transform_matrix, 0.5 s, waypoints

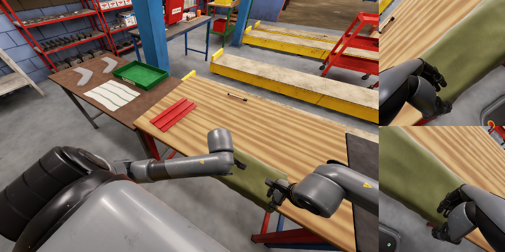R 379 -155 51, -34 3 -94, 94 -8 -34, 30, tips 17 24 124, 26 70 125, 6 70 125, -15 70 121. L 397 67 52, -34 3 -94, -94 8 34, 30, tips 17 -23 123, 26 -70 124, 6 -70 124, -13 -40 67. Base. Camera 116 40 621, 55 34 -76, 52 -85 0
right matrix: 0.081 0.938 -0.338 0.379 0.997 -0.077 0.025 -0.155 -0.002 -0.338 -0.941 0.051; gripper: 0.030; thumb: 0.017 0.024 0.124; index: 0.026 0.070 0.125; middle: 0.006 0.070 0.125; ring: -0.015 0.070 0.121
left matrix: -0.083 -0.937 -0.340 0.397 -0.997 0.077 0.033 0.067 -0.005 0.341 -0.940 0.052; gripper: 0.030; thumb: 0.017 -0.023 0.123; index: 0.026 -0.070 0.124; middle: 0.006 -0.070 0.124; ring: -0.013 -0.040 0.067
base: 0.000 0.000 0.000

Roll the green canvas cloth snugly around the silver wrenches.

right matrix: 0.081 0.946 -0.313 0.393 0.997 -0.078 0.023 -0.153 -0.003 -0.314 -0.949 0.062; gripper: 0.057; thumb: 0.017 0.008 0.124; index: 0.027 0.085 0.125; middle: 0.006 0.085 0.124; ring: -0.016 0.085 0.121
left matrix: -0.083 -0.946 -0.314 0.411 -0.997 0.079 0.028 0.066 -0.001 0.315 -0.949 0.061; gripper: 0.058; thumb: 0.017 -0.008 0.123; index: 0.027 -0.086 0.125; middle: 0.006 -0.086 0.124
